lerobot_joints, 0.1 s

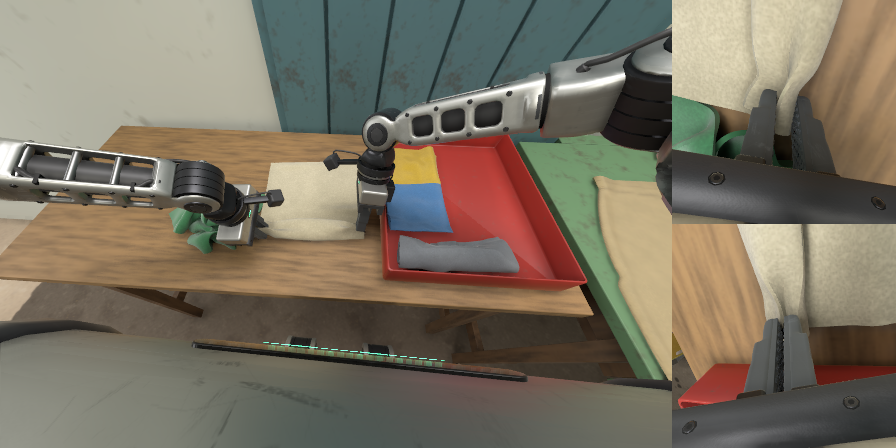R joints 92 15 -117 87 114 -66 -29, 382 -27 838, -30 9 -95, 95 4 -30, 3. L joints 83 60 -115 128 54 -59 -9, 356 201 819, 23 -10 -97, -97 -4 -23, 14. Torso joints 410. Base. Head 5 58. Camera 108 6 1268, 53 5 -85, 9 -100 0
{"right_j1.pos": 91.8, "right_j2.pos": 15.2, "right_j3.pos": -117.2, "right_j4.pos": 87.4, "right_j5.pos": 113.6, "right_j6.pos": -65.6, "right_j7.pos": -29.4, "right_grip.pos": 3, "left_j1.pos": 83.2, "left_j2.pos": 59.5, "left_j3.pos": -115.2, "left_j4.pos": 127.6, "left_j5.pos": 53.9, "left_j6.pos": -59.4, "left_j7.pos": -9.1, "left_grip.pos": 12, "t1.pos": 409.7, "forward.pos": 0.0, "left.pos": 0.0, "turn_left.pos": 0.0, "pan.pos": 5.1, "tilt.pos": 57.9}

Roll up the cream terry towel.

{"right_j1.pos": 91.4, "right_j2.pos": 15.3, "right_j3.pos": -116.8, "right_j4.pos": 86.6, "right_j5.pos": 114.2, "right_j6.pos": -66.1, "right_j7.pos": -30.7, "right_grip.pos": 5, "left_j1.pos": 85.1, "left_j2.pos": 58.4, "left_j3.pos": -114.5, "left_j4.pos": 124.5, "left_j5.pos": 63.0, "left_j6.pos": -60.1, "left_j7.pos": -14.8, "left_grip.pos": 10, "t1.pos": 409.6, "forward.pos": -0.1, "left.pos": 0.0, "turn_left.pos": 0.0, "pan.pos": 5.0, "tilt.pos": 57.9}
